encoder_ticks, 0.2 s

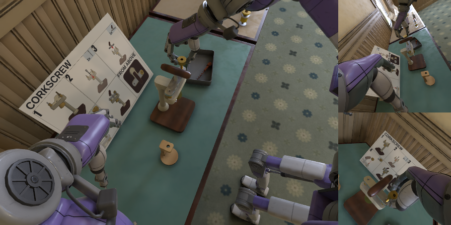R joints 141 35 -84 105 -102 78 -128, 552 -41 262, 0 0 -100, 94 35 0, 19, tips 15 29 124, 24 63 125, 6 63 125, -11 43 55. L joints 126 52 -47 74 103 -103 -33, 545 290 328, 0 0 -100, -46 89 0, 96, tips 15 12 123, 24 -105 124, 6 -106 125, -10 -40 66. Torso joints 305. Camera 375 329 702, 25 -40 -88, -87 -48 -3
3649,2451,1097,3241,893,2935,586,19,15,29,124,24,63,125,6,63,125,-11,43,55,3477,2644,1511,2892,3217,876,1672,96,15,12,123,24,-105,124,6,-106,125,-10,-40,66,305

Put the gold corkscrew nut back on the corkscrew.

3648,2452,1096,3242,891,2934,587,4,17,45,120,22,55,123,6,56,122,-11,43,55,3477,2644,1511,2892,3217,876,1672,96,15,13,123,24,-106,125,6,-106,125,-10,-40,66,305
